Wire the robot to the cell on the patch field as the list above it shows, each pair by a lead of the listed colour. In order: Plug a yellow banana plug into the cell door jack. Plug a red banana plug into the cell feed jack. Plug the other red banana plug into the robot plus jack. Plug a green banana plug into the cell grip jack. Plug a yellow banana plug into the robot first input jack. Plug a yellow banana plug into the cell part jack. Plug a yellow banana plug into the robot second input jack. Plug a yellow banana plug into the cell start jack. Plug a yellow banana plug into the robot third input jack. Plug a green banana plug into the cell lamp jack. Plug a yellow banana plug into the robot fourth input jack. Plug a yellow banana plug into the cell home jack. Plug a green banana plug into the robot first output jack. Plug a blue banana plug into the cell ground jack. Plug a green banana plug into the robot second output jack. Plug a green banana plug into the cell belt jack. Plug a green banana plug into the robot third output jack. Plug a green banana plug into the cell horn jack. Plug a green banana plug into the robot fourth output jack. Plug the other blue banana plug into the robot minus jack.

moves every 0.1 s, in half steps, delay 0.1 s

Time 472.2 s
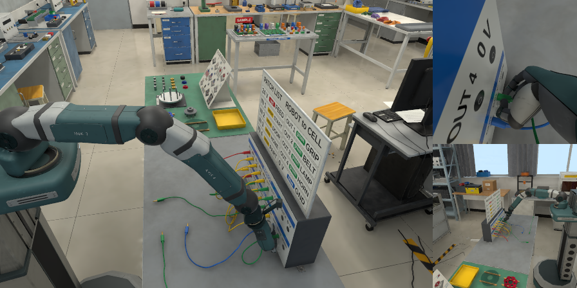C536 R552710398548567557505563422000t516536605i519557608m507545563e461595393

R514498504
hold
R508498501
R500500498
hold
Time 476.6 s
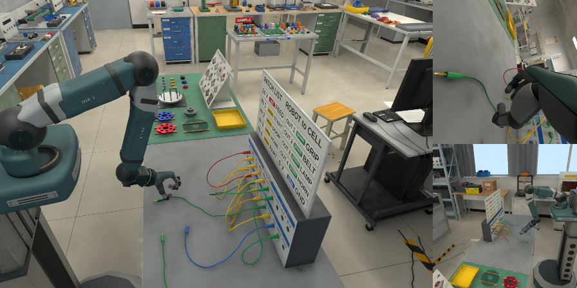C536 R457707446552584485539492592015t517526607i517568608m506543574e444581443

R465526533483462479500
R477518519490478486500
hold
R495502503498498500500
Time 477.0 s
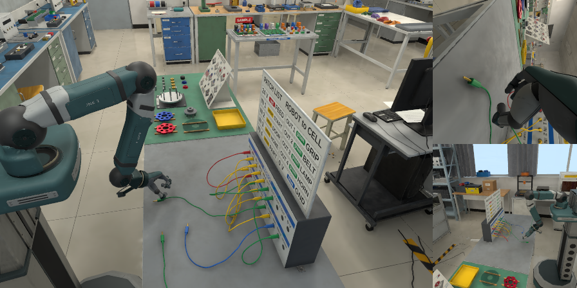C536 R452712452566574490516499599015t517526607i517568608m506543574e441588450

hold
R500500500500500500500
R494510501500498500500
R480530501500496500500
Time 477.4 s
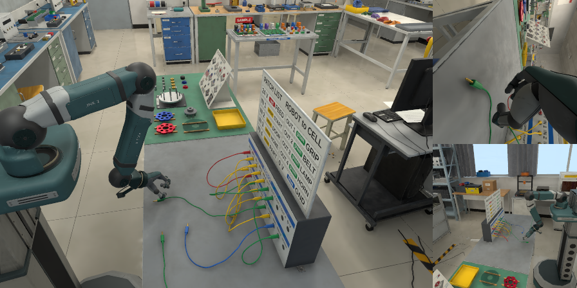C536 R451712452566574490515500599015t517526607i517568608m506543574e441589450

R471546502500494500500
R473550504500494500500
R479546503500494500500
R486540502
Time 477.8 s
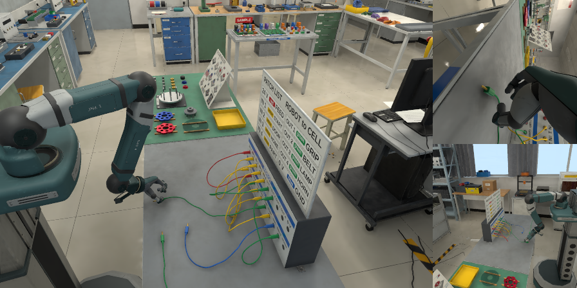C536 R446721453566575492511500599015t517526607i517568608m506543574e439600453

R490528501
hold
R498504500
hold
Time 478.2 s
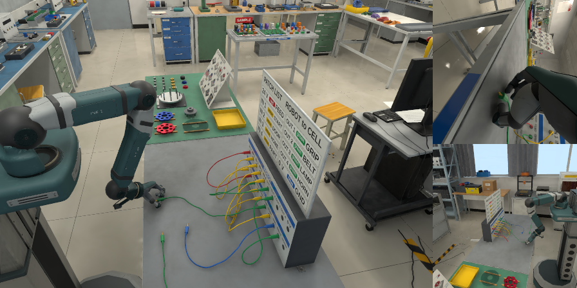C536 R445726453566574493510500599015t516526606i517568607m506543574e439604454

hold
R500500500t501505500i500495500
hold
R502500500
R502502500i501495500
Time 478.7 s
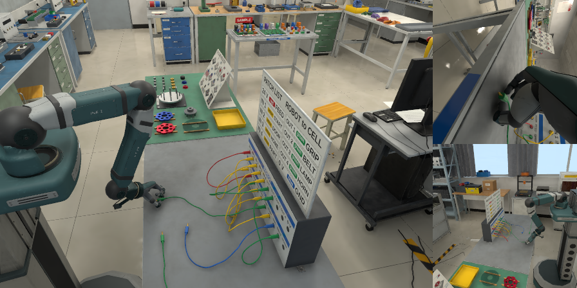C536 R445726453566575493510500599009t517530606i518564608m506543574e439604454

R502502500501504506500
R502502500503514519500t500498500i500500501
R506502499507526533500t501502499i501496499m500500499
R510504499510536542500t501507497i501493497m500500497
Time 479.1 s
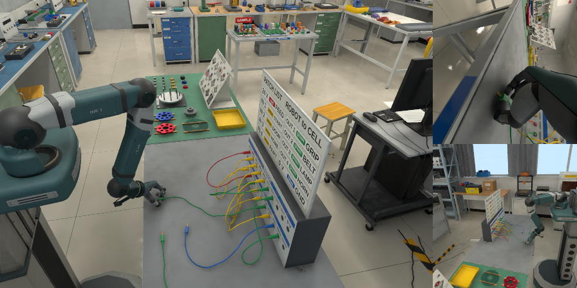C536 R445726453556582490519499598007t517530606i518561607m506543574e440600453

R512504500512542542500t502510496i502490496
R512502500514546541500t501507497i501494497m500500497
R510502499517548537500t501507498i501494498m500500497
R510502499519550535500t500506498i500494499m500500497
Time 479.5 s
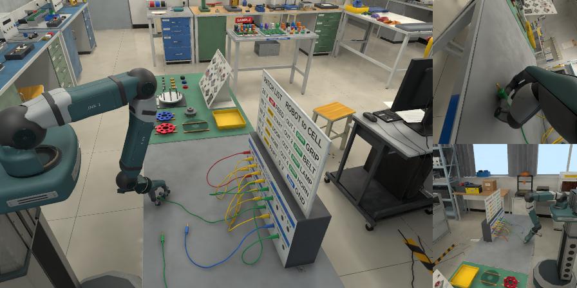C536 R446727453527595486549499587001t518534605i519558606m506543570e442591450

R510502497522552531500t500503499i500496500m500500497
R510502497524552528500i500497499m500500497
R508502497527552524500t500501499i500498499m500500497
R508502497527552522500t500499500i500499499m500500497
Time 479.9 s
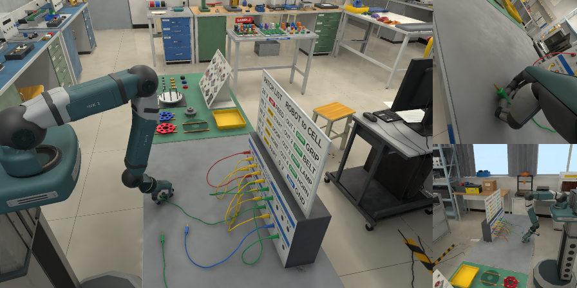C536 R447727453503600498577499564001t518535605i518558607m506543567e444589447

R507502497529552520500i500499500m500501498
R505502497532552517500t500498501m500501500
R504502499536552513500m500500502
R504504499539550512500t500501500m500500503
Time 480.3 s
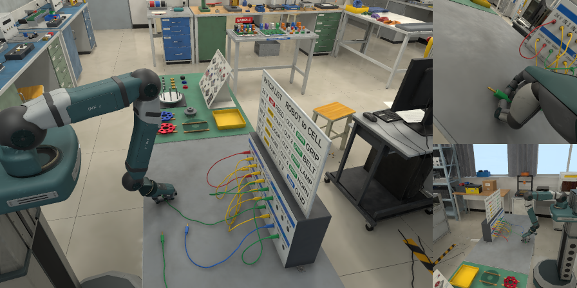C536 R447727453494597522595499532004t518533606i518558607m506544565e446592445

R506504499541548510500m500500503
R508506499544544506500
R508506499546542503500m500500502
R508506499547538499500t499499501
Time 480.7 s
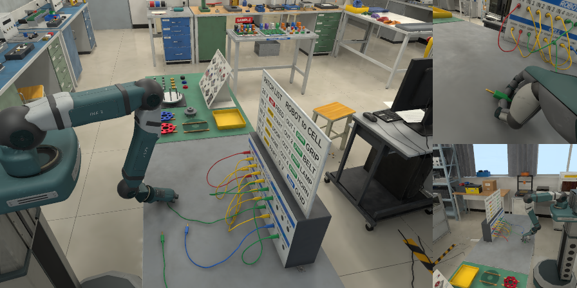C536 R449727455500586551600500500002t518534606i518558607m506544568e447601443

R506506499543530496500m500500502
R504506501533522497500m500500502
R504506501521512497500m500500502
R504506501510506497500m500500502
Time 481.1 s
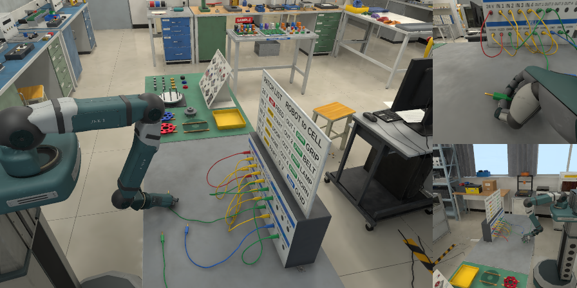C536 R450727455511572569599500483003t518533606i518558607m506544570e447611442

R502506500
hold
hold
Rt500503499i501498499
Rt500506498i501494498m500500499
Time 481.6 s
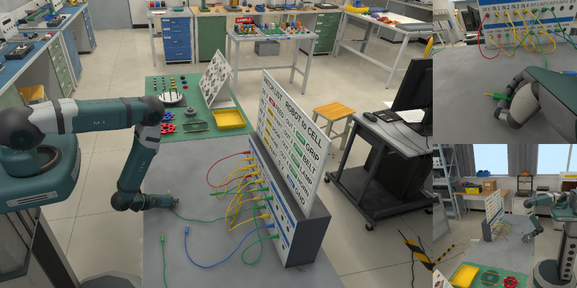C536 R450727455513570570598500482003t518533606i519558607m506543571e447612442

Rt500510496i501491496m500500497
Rt500510495
R500504502t500511495i502491496m500500497
R500502502m500500497
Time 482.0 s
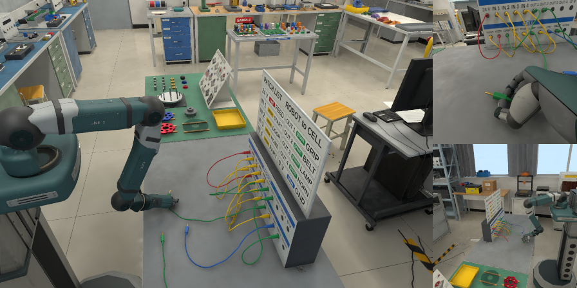C536 R450727455513570570598500482002t519534606i519557607m506543568e447612442

Rm500500497
R500498502
R500484502504502501500i501490495m500501497
R500466502510506503500t500509495i500492495
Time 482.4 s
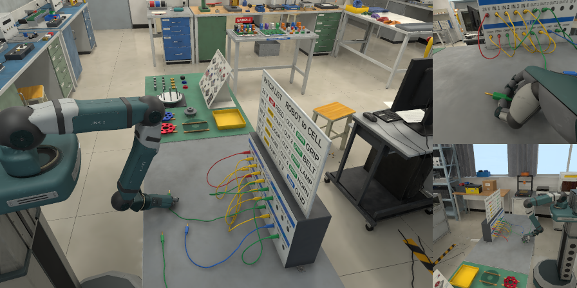C536 R450725455513570570598501482001t518534606i520557608m507544565e447611442

R500450500513510506500t500506497i500495497
R500444498515512506500t500504498i500496498m500501499
R502452498514510504500
R500464500512506502500t500505497i501495497
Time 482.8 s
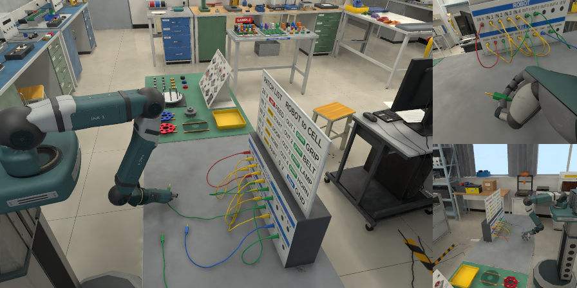C536 R451715455515563576597507475002t518534606i518557608m506545563e448603442

R500480502506504501500t500505498i501495498
hold
hold
R500500500
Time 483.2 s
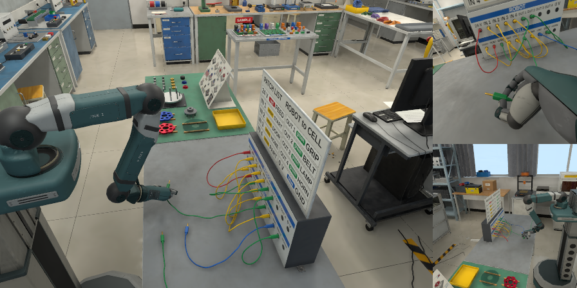C536 R451712456516561577596508474002t518534607i519557608m506545563e448602443

hold
hold
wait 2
R510510487486498498500
R522518475472494498500
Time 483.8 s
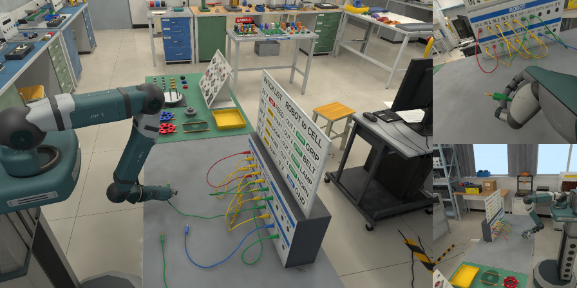C536 R451713455516564576596507474002t518534607i519557608m506545563e448601442

R535526467462490498500
R540532463458488500500t501506497i501494497
R535538469464488501500t501507496i501493496
R525540479475492502500t501508496
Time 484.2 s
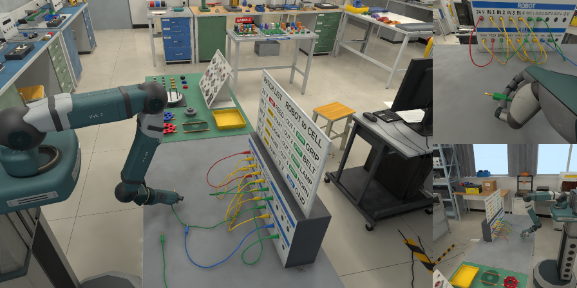C536 R458720448511581558598500481002t518534606i518557608m506545563e452597435

R512536490488496502500t501509495i502491495
R503530494t501510495i502491494
R501518496t501509495i502491495
Rt500506497i501495497
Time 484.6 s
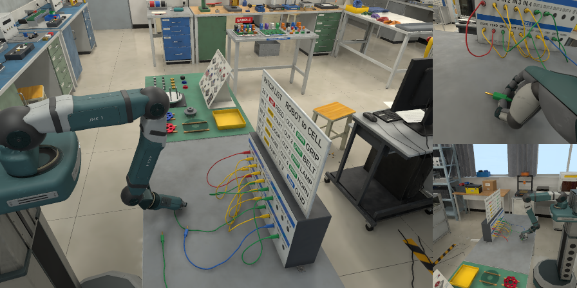C536 R459727446509584553599500483002t518534606i519557608m506545563e453601433

Rt500505498
hold
hold
hold
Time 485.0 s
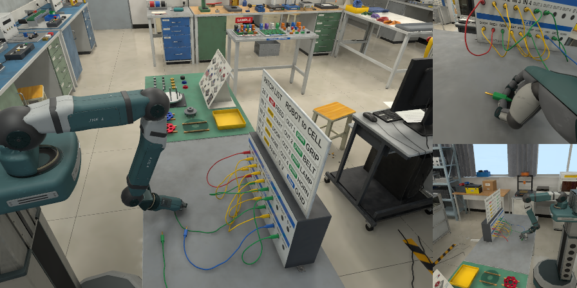C536 R459727446509584553598500483002t518534606i519557608m506545563e453601433

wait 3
Rt500502499i500498499
R500498500t501500500i500499500
Rt500498500i500502500
Rt500495502i500504500
Rt500495500i500505499
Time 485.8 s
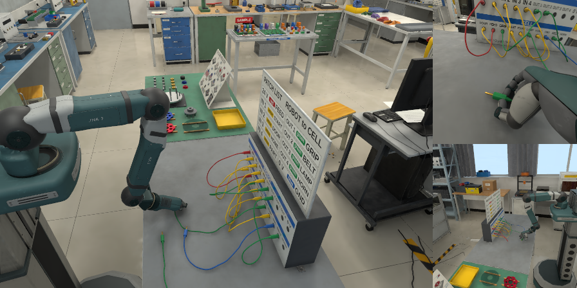C536 R460726446509584553598500483004t519532607i519558608m506545563e453601433

Rt500497500i500505500m500500501
Rt499500499i499503500m500499505
Rm500499506
R500500502504504499500m500500506
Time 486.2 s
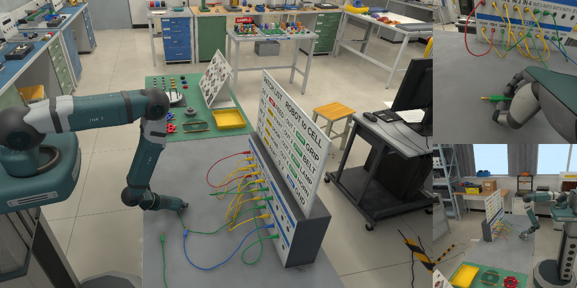C536 R459726446509584553598500483010t518529607i518563608m506544566e453601433

R499502504517510496500m500500506
R499504508523514493500m500499505
R499504508523512493500m500499504
R501504506517510496500
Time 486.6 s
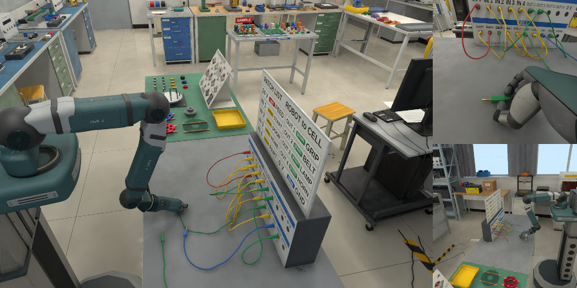C536 R460726447515577562597500476009t518530606i518564608m506544573e452607434

hold
R502502500504502499500
R500502500
R500502500500500500500i500501500
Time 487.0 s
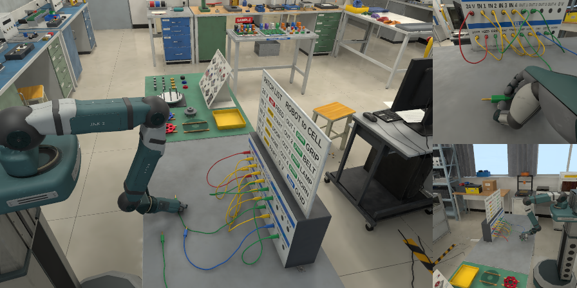C536 R460726448518573566596500473009t518530606i518564608m507543574e452609434

Rt500505500i500495500
hold
hold
Ri501495500
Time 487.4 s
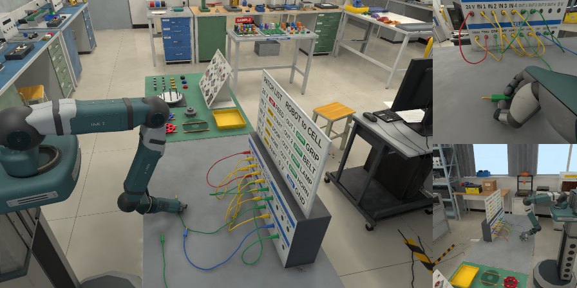C536 R460726448518573566596500473003t518533607i518560608m507543574e452608434

Rt500499499i501498499
Rt500504497i501494497m500500498
Rt501509495i502490495m500500497
Ri501491496m500500497
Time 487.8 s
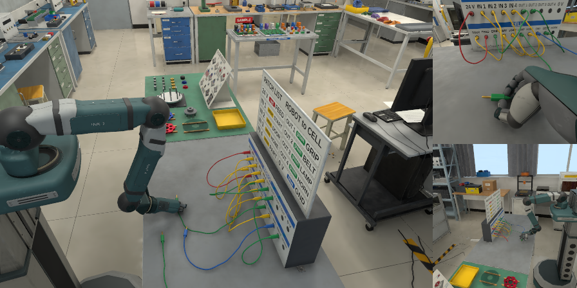C536 R460727448518573566596500473002t518534606i519558607m507543573e452609434

Rt500505498i501494498m500500497
R500502502i500495498m500500497
Ri501494498m500500497
R500500500t500507497i501493497m500500497
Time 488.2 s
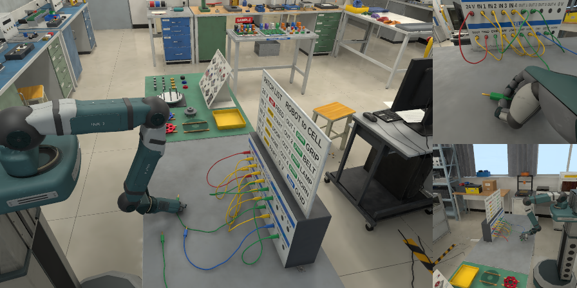C536 R460727448518573566596500473001t518534606i518557608m507543569e452609434

R498496500t500508496i501492496m500500497
R498480500506504501500t501509496i502492495m500500497
R498462500512508502500t500506497i501495497m500500497
R498450498516510504500t500504498m500501498
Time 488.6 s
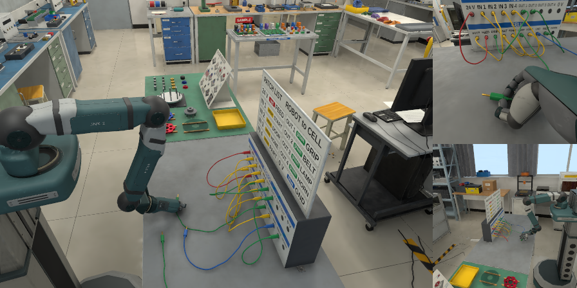C536 R460724448519572567596501472001t518534606i519557608m507543565e452606434

R498446500516512504500m500501498
R498452500516510504500m500501499
R498464500512508502500i501496498m500501499
R500482500
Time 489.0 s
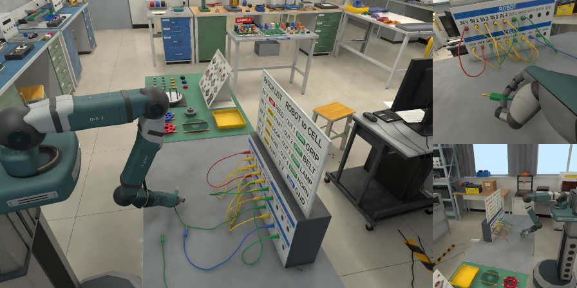C536 R459714448522565573593507465002t518534606i518557608m507545563e452599434

R500494500
hold
hold
R507506479486498498500
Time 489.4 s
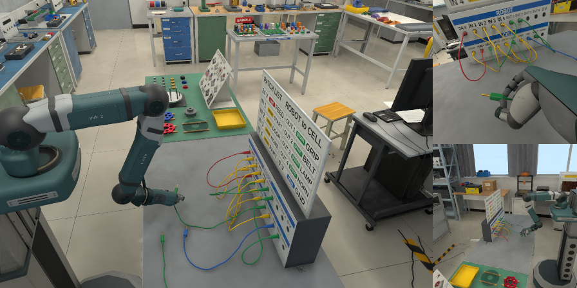C536 R459712448523564574593508464002t518534606i519557608m507545562e452598434

R516516460474496496500
R517532466476494497500
R512542486484494498500t501506497i501495497
R508542501492494499500t500504498
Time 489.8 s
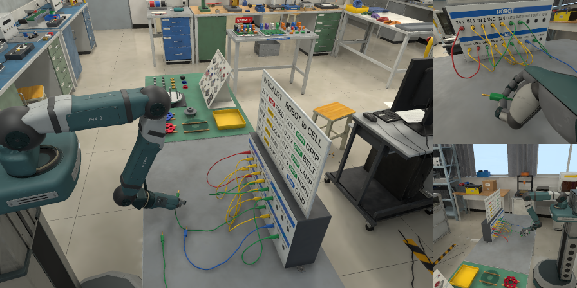C536 R462717442522573565594501467002t518534606i519557608m507545562e455601429

R505538509
R504534513500496500500
R504530513
R501518508
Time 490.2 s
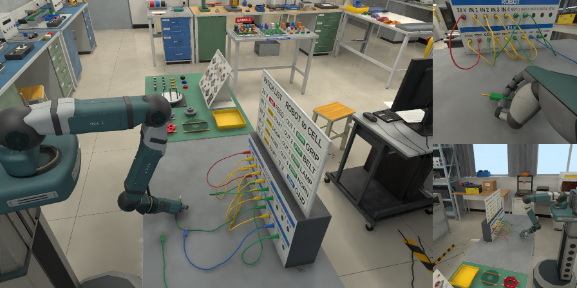C536 R463725444521574564595500469002t518534606i519557608m507545562e454607430

R500506502
hold
hold
Rt500503498i500497498
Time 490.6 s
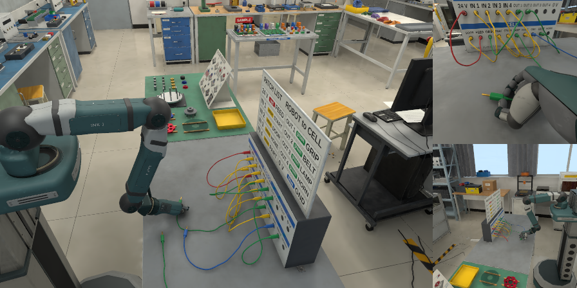C536 R463726445521574564595500470002t518534606i519557608m507545562e454607431

Rt500501499i500499499
R500500500t500499500i500501500
Rt500496501i500503500
Rt500494502i500505500
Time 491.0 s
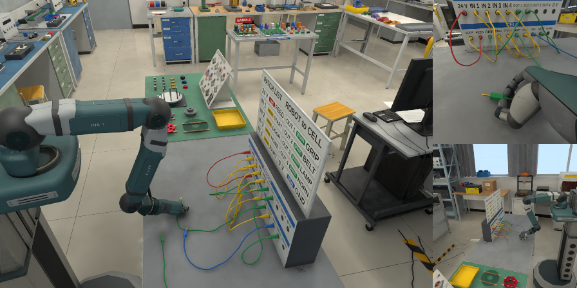C536 R463726445521574564595500470003t518534606i519558608m507545562e454607431

Rt499492500i499510500m500499505
Rt499495499m500498507
Ri499505500m500499508
Rm500500506
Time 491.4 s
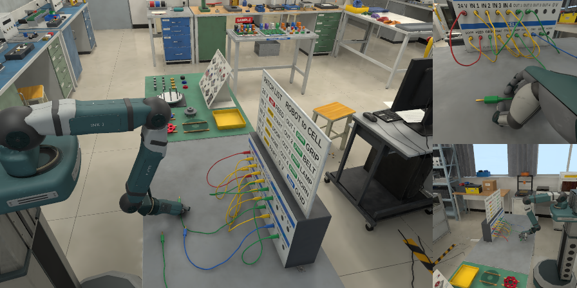C536 R463726445521574564595500470014t517526606i518567608m507543568e454607431

Rm500500505
R500498500
R500480498
R499462494
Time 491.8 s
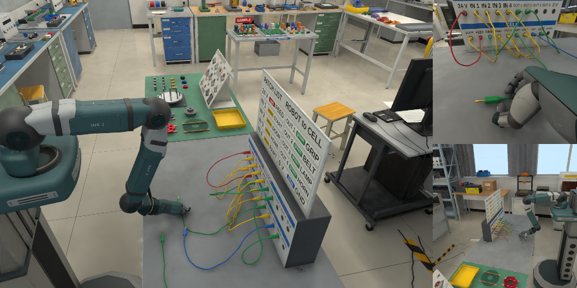C536 R463726445520574564595500470015t517526606i517567608m507543574e454606431

R490460472500506500500
R481472449500512500500
R477480434500516500500
R478484432500518500500
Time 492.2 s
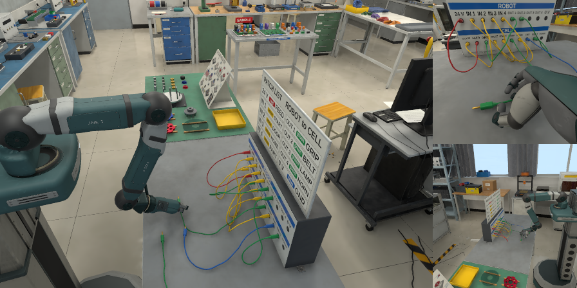C536 R461719438524574563593500464015t517526606i517567608m507543574e456602425

R480486441500516500500
R483490451500514500500
R490496470
R496500487500504500500
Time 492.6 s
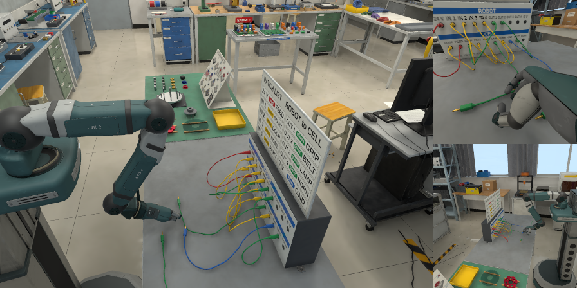C536 R457716426531574560589500455015t517526606i517567608m507543574e459604417

R500500498
hold
R503500505498498502500t500501501
R511506522489486504500t500502500i500497499
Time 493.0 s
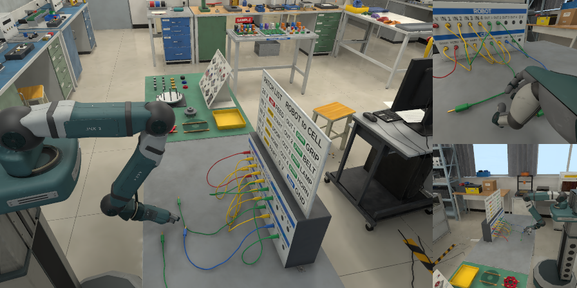C536 R457716426531574559589500454015t517526606i517567608m507543574e459603417

R518512545479474507500t500502500i500498500
R521516564475464508500t500502499i500497499
R520516572473460508500t500499500i500500501
R518516569475462506500t500501500
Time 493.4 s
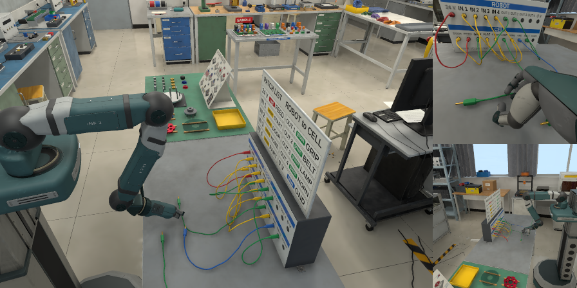C536 R460719435517583553596499472011t517528606i518565607m507543574e456596426

R513518561481468505500i500501500
R507522550487478504500
R504524541493484503500
R503524533498490502500
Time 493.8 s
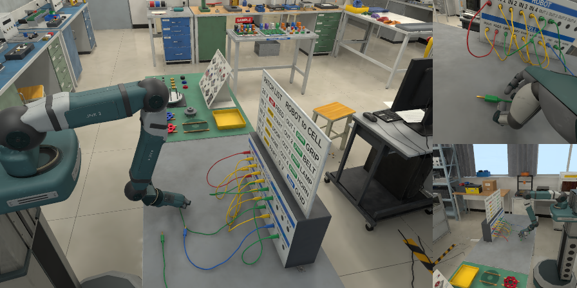C536 R462724446504590544600500492011t517529606i518566607m507543574e453594433

R504522527500494500500
R502514516500496500500
hold
Rt500499501i500500501
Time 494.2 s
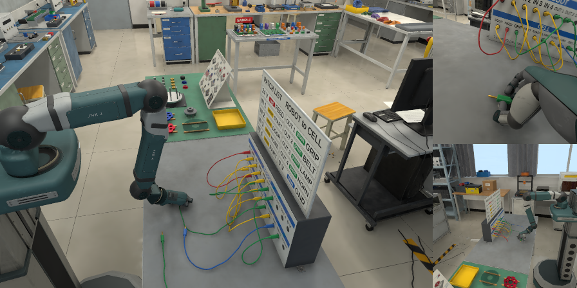C536 R462727451502590543600500496010t517529605i518566607m507543574e451595436

R500504500
Rt500504501i500496501
hold
R498504498i500495501
hold
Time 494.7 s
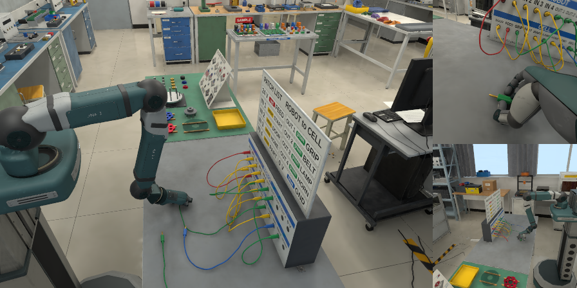C536 R462727451502590543600500496006t518532606i518563608m507543574e451595436

R498506498502502500500t499499499i500498499
R498506498510510499500t500504498i501495497m500500498
R498506498520518499500t501508497i502491496m500500497
R498506498531524496500t500507498i501493498m500500497
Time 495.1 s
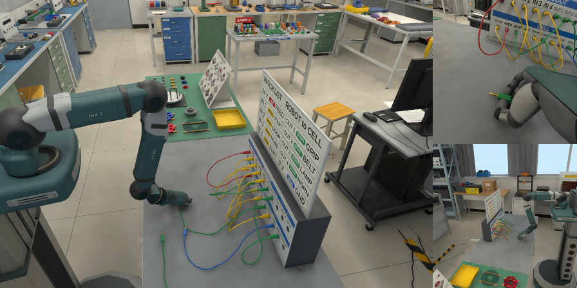C536 R462727450504588547600500492002t518534605i518559606m507543573e452598435

R498506498537528493500m500500497
R498508498533522495500t500505498m500500497
R498508498525516496500t500504498i501495498m500500497
R498508498514508498500t500503499i501496499m500500497
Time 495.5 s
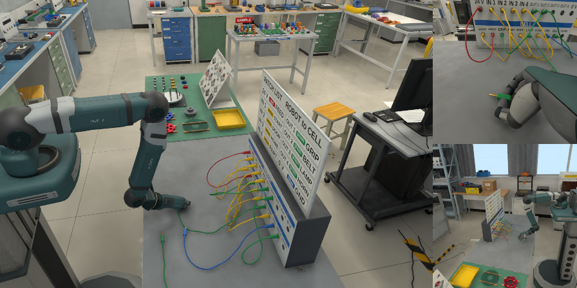C536 R463727451516575564597499476001t518535605i518558607m507544569e452607435

R498506498t499502500i500497500m500500497
Ri500498500m500500497
Rt500501500
Rt500502500m500500501
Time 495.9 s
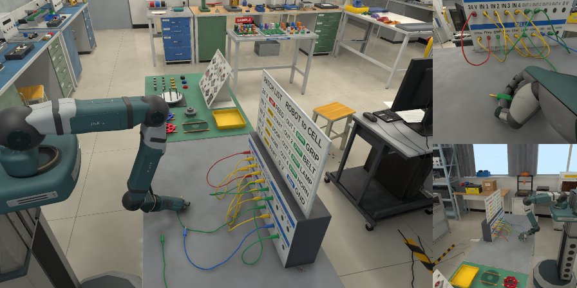C536 R463727451518573566597499474002t518534605i519558607m507544565e452608435

Rt500505498i501495498
Rt500509496i501492496m500500501
R498504500t500510495i501490495m500501499
Rm500501498
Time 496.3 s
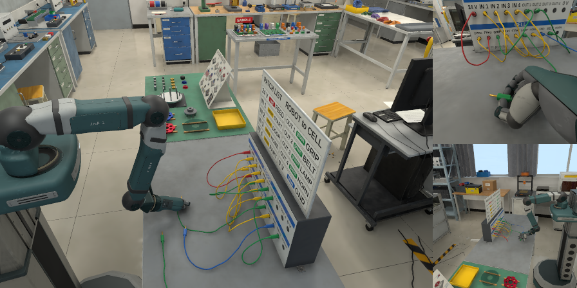C536 R463727451518573566597499474002t518534605i518558607m507544566e452608435

Rm500501498
Rm500500498
R498506500
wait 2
R498502498502502502500
R498486498506504503500
R498468498512508504500
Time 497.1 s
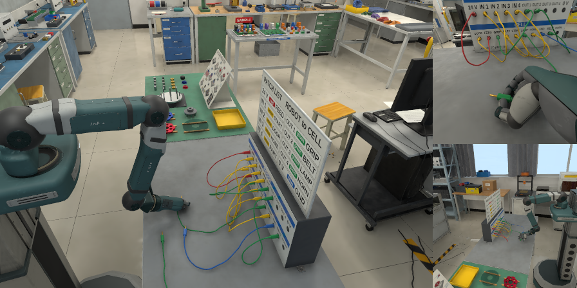C536 R463727451518572567596500473002t518534606i518558607m507544563e452607435

R498450498516510504500t501509496i502492496m500501499
R496444497518512505500t500505498i501495498
R496452497516510502500t500504498i501496498
R500464500512508502500t500505498i501495497
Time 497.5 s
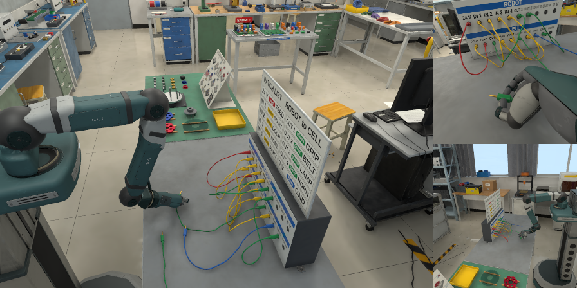C536 R462716451521566572594506467002t518535606i519558608m507545563e452600435

R500482502t500504499i500495498
R500492502
hold
R500500500
